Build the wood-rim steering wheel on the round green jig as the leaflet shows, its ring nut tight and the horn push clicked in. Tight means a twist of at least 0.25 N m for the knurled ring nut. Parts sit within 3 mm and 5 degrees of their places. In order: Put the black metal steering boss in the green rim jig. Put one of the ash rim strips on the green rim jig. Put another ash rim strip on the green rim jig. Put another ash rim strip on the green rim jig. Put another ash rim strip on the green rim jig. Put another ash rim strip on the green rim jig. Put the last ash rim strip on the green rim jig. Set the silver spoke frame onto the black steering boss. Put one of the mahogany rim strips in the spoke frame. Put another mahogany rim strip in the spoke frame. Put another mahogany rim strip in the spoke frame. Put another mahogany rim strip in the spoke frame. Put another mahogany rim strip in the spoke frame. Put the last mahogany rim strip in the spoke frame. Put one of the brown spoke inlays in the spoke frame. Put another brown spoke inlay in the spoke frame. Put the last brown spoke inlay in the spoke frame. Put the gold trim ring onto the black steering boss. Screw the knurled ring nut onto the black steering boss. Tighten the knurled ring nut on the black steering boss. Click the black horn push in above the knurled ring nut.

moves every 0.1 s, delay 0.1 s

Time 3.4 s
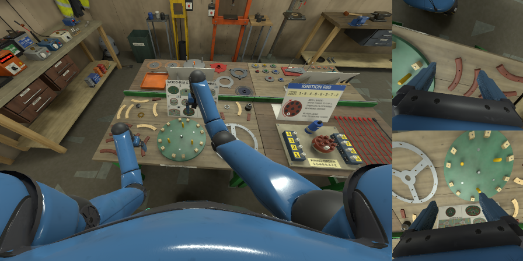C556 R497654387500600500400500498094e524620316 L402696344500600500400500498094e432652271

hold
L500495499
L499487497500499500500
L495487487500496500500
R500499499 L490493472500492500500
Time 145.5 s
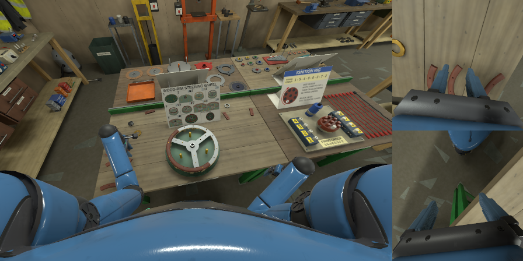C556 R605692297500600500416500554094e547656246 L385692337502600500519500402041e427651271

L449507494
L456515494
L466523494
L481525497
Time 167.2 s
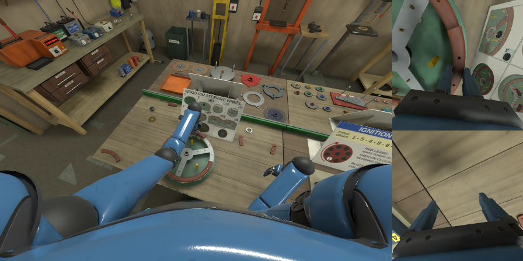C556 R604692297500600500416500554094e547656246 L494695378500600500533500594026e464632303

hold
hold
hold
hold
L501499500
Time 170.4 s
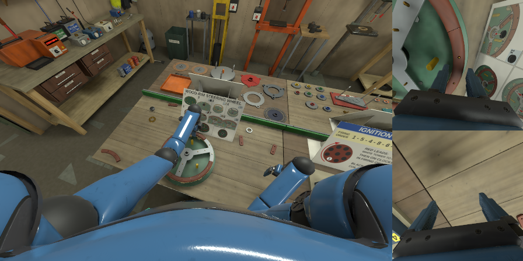C556 R604692297500600500416500554094e547656246 L492694377500600500534500594041e464633303

L465487493
L454493491500501500500
L448497490500502500500
L446499489
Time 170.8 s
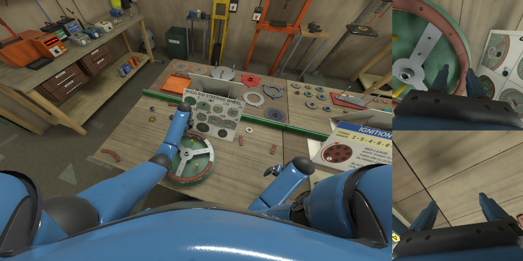C556 R605692297500600500416500554094e547656246 L471691373500600501536499593041e455640296

L447500488500501501500
L449500488500502501500
L450501489
L450500489499501500500
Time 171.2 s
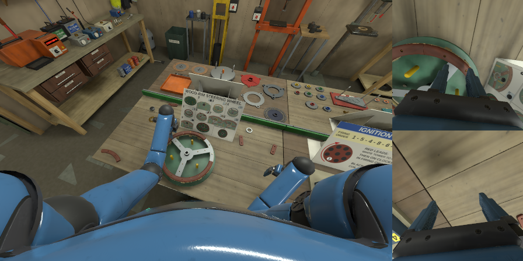C556 R604692297500600500416500554094e547656246 L451691369500600501538499593041e445645290

L450500488499502500500
L450501488
L450501488500501501500
L450501487500502501500
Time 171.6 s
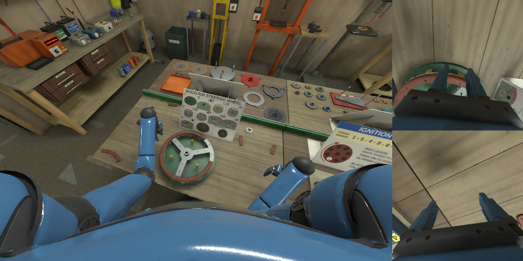C556 R605692297500600500416500554094e547656246 L429692363500600500540500592041e438647285

L450500487
L449499489500501500500
L448499490500502500500
L448498490500502501500
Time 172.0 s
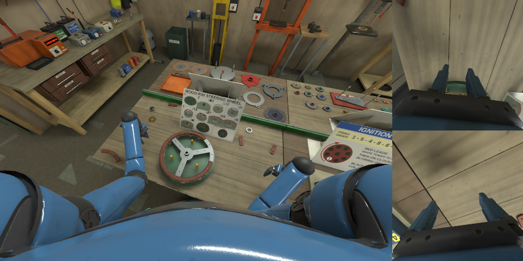C556 R605692297500600500416500554094e547656246 L403691358501600500543499590041e430647283

L449498489
L449499488500501501500
L450499488500502500500
L450499488500502500500
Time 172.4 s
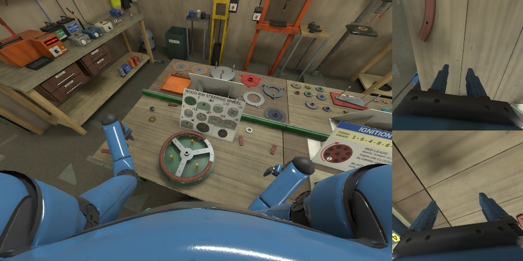C556 R605692297500600500416500554094e547656246 L383691353501600500545499590041e421645284

L450500487
L448501487500501501500
L448504489500502501500
L456514491
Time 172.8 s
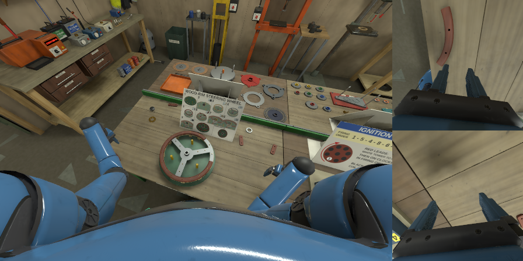C556 R605692297500600500416500554094e547656246 L359692348500600500547500588041e410640286

L468523493500501501500
L483525497
L494522500
L499513501
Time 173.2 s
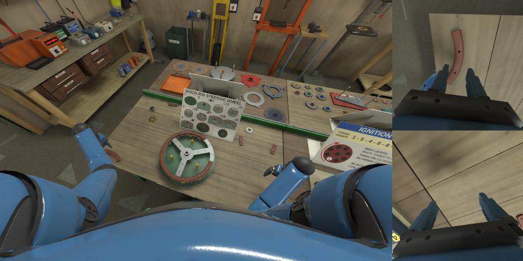C556 R605692297500600500416500554094e547656246 L350703346500600500548500588041e404637287

hold
hold
L501500499500501500500
hold
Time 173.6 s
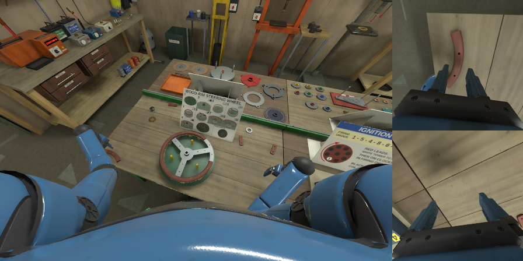C556 R605692297500600500416500554094e547656246 L350703346500600500548500588041e404637287

L500500500
L500501501
L502510502500499500500
L503519502
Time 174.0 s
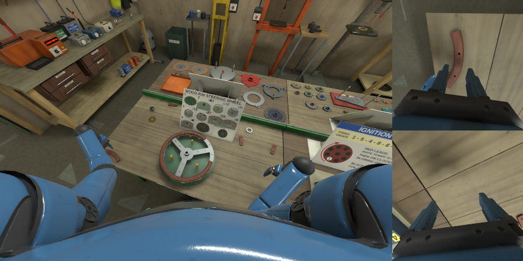C556 R604692297500600500416500554094e547656246 L351707346500600500548500588041e404637288

L501522501
L499520500
L500515499
L500509500
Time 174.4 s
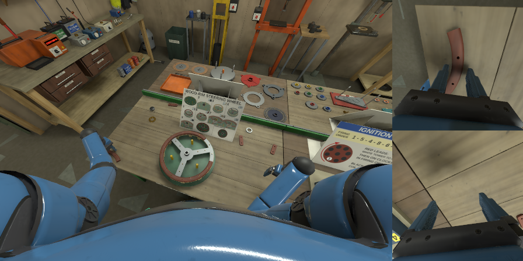C556 R605692297500600500416500554094e547656246 L351714346500600500548500588041e403635289

hold
hold
L500499500500500500460
hold
L500500500
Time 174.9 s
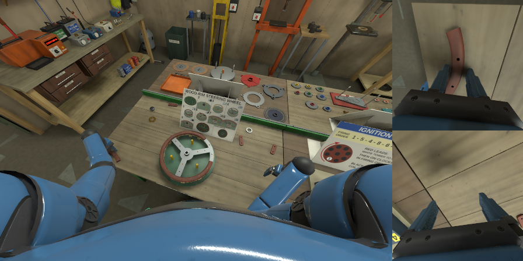C556 R604692297500600500416500554094e547656246 L351715347500600500548500588041e403635290

hold
hold
hold
L500499500
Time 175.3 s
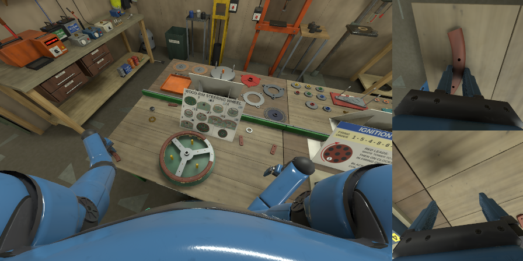C556 R605692297500600500416500554094e547656246 L351715347500600500548500588026e403635290

L500492500
L500484499
L500475499
L500471500
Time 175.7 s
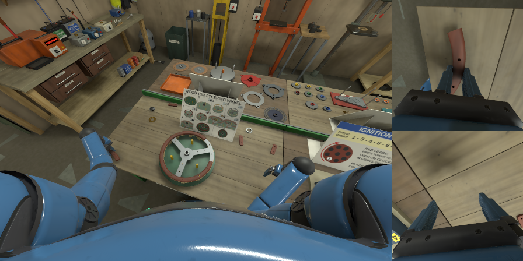C556 R605692297500600500416500554094e547656246 L350707347500600500548500588026e404636288

L501481500
L501494500
L500499500
hold
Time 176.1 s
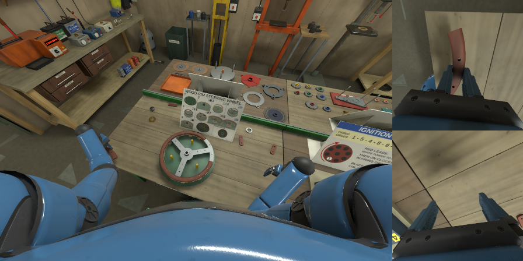C556 R604692297500600500416500554094e547656246 L351703347500600500548500588026e404637288

L500498500
L503488499500502500500
L508478499500504500500
L521476500500505500500
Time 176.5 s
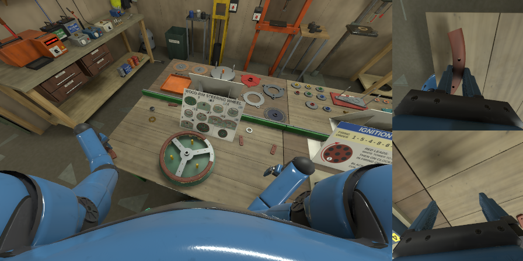C556 R605692297500600500416500554094e547656246 L354697347500600500551500586026e406638287

L536479500500506500500
L547487500500507500500
L553495500500508499500
L555499499499508499500
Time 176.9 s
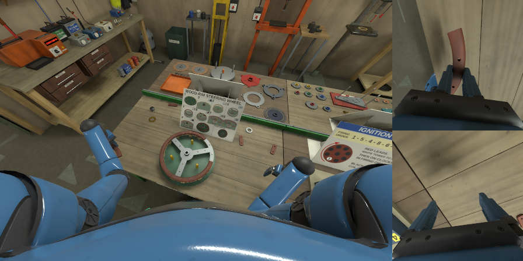C556 R604692297500600500416500554094e547656246 L374692347499600501560500580026e417645282

L554500499499508499500
L554500500500508499500
L555500502500507500500
L557500502500508500500
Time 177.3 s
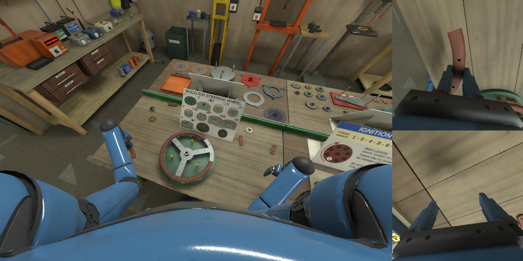C556 R605692297500600500416500554094e547656246 L399692347499600500569500572026e429650276

L558500501500508499500
L556501500500508499500
L554501500500508499500
L554500501500507499500
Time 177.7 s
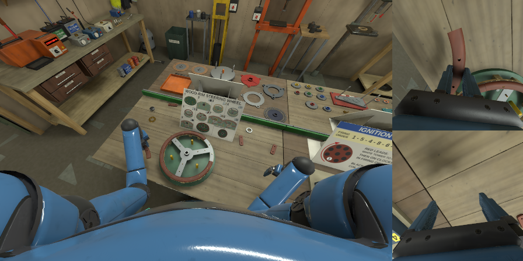C556 R604692297500600500416500554094e547656246 L421692347499600500577500564026e437652271

L554499502500507500500
L555500501500508500500
L555502499500508499500
L555502500500508499500
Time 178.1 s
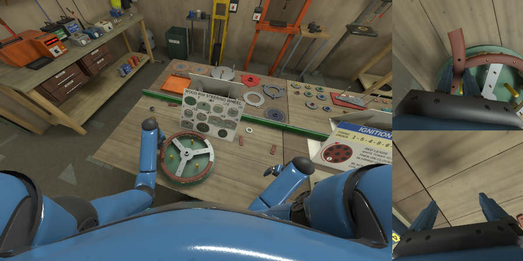C556 R604692297500600500416500554094e547656246 L448692347499600501585500553026e443653269

L554501501500508499500
L553501502500508499500
L553502502500508499500
L554500501500507500500
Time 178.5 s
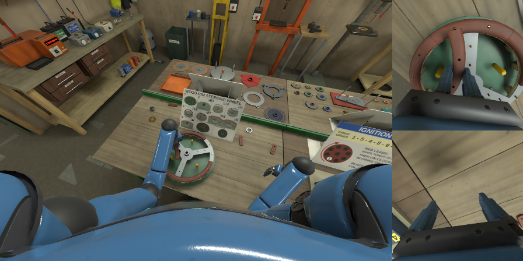C556 R605692297500600500416500554094e547656246 L469693348500600501590500544026e449652272

L555498499500507500500
L555497499500508499500
L555497499500508499500
L554498501500508499500
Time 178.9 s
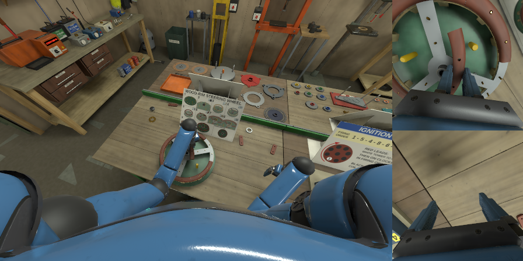C556 R604692297500600500416500554094e547656246 L493692347499600500594500533026e458649277

L554499502500508499500
L551500500500507500500
L544502498500506500500
L531506498500504499500
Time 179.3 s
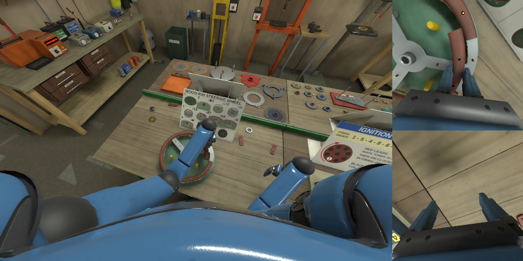C556 R604692297500600500416500554094e547656246 L517693347499600500598501521026e469644283

L518509500500503499500
L508506501
hold
hold
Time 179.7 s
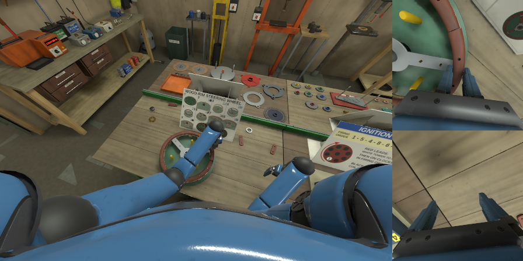C556 R605692297500600500416500554094e547656246 L521695347500600500598500520026e472642285

hold
L499502500
L498505500
L499507500
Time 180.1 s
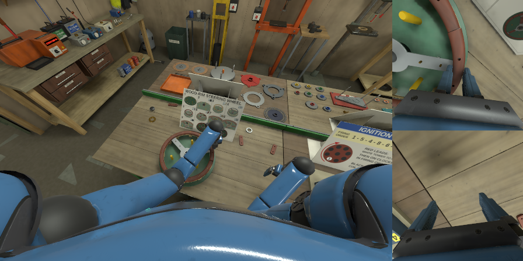C556 R604692297500600500416500554094e547656246 L520697347500600500598500520026e471642284

L499507500
L499507500
L499508500
L499508500
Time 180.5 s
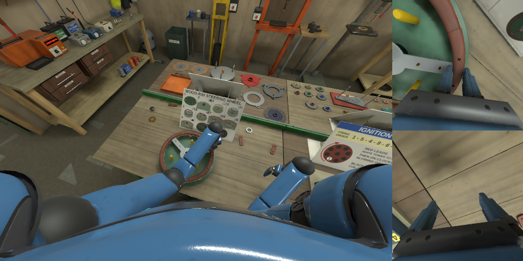C556 R604692297500600500416500554094e547656246 L520700347500600500598500520026e471642284

L499507500
L499506501
L498504501
hold
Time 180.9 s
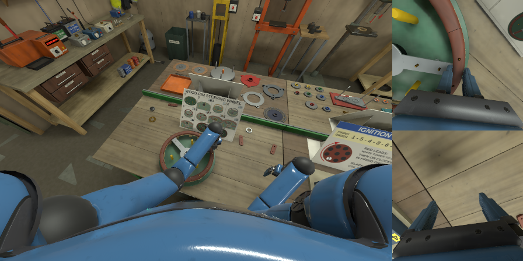C556 R605692297500600500416500554094e547656247 L521700348500600500598500520026e471642285

hold
hold
hold
L498504500500500500515
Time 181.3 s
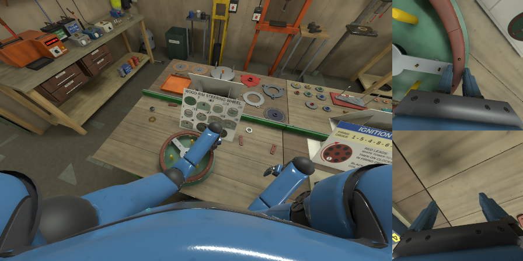C556 R604692297500600500416500554094e547656247 L520700348500600500598500520026e471642285

hold
hold
hold
hold
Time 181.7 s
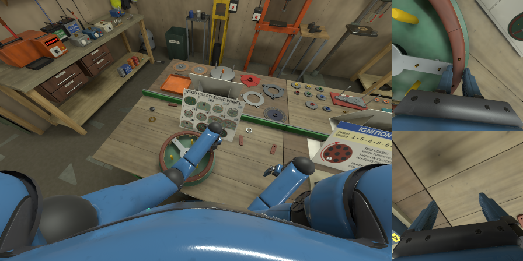C556 R604692297500600500416500554094e547656246 L520701348500600500598500520041e471642285

L500501501
R502499505500500500460 L500493501
R507498513500500500460 L498480500
R512499522500500500460 L489477497500496500500
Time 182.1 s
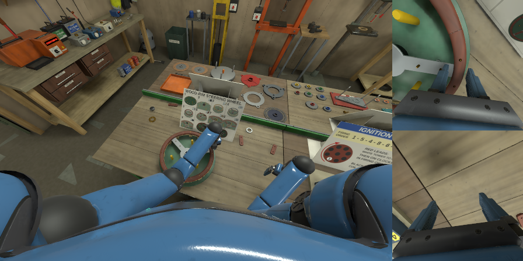C556 R606692300500600500416500554084e549656248 L520697348500600500598500520041e471642285

R515501530500500500460 L476486491500490500500
R518501537500500500471 L464494485500485500500
R519500542 L457497482500483500500
R519499544 L454499481500481500500
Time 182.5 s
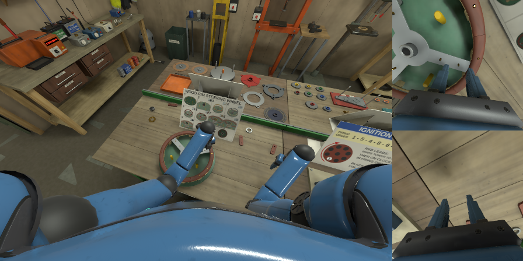C556 R615692318500600499416500554041e561654260 L503692341501600501591499542041e461649276

R519498543 L453500481499481501500
R521499543 L453501480499481501500
R524501543 L453503480500481500500
R525503542 L453503480500482500500
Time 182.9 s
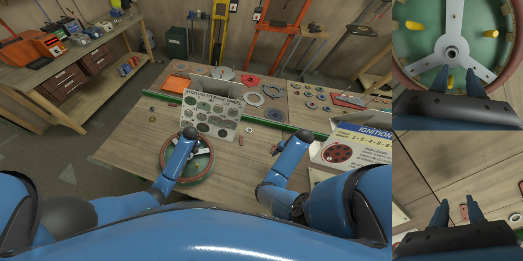C556 R623692335500600499416500554041e573649276 L484693333501600501577499564041e450654263

R523505541 L453502480499482501500
R520510535 L454502481499481501500
R515518526 L455501482500481501500
R509522517 L454499483500482501500
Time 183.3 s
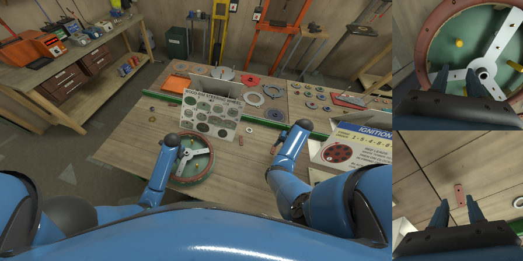C556 R633699352500600499416500554041e582640289 L461693324500600500552500585041e443656250

R504521508 L453499483500482500500
R502515502 L453499482500481500500
R500507499 L453498482500481501500
L453498483500481501500
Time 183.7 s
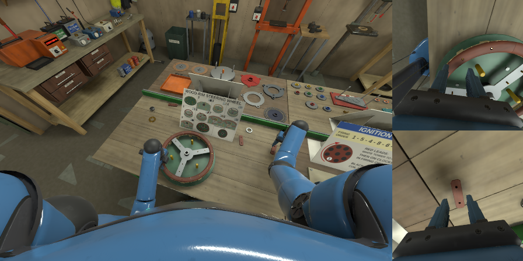C556 R633704353500600500416500554041e584638291 L441692316501600501526499597041e442656240

L453498483499481501500
L453498483499482501500
L454499482500482501500
L454500480500481501500
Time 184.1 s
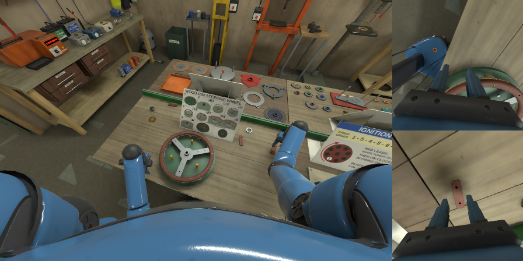C556 R633704353500600500416500554041e583638291 L423692309501600501501499600041e445655236

L453501481500481501500
L453501481500482501500
R500500500 L453500481499482501500
L454499481499482501500
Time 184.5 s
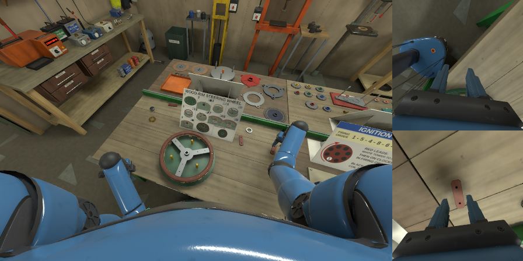C556 R633704353500600500416500554041e583638291 L402692301500600501473499596041e448655239

L458498482499483501500
L465499486500486500500
L473500491500490500500
L482500495499493501500
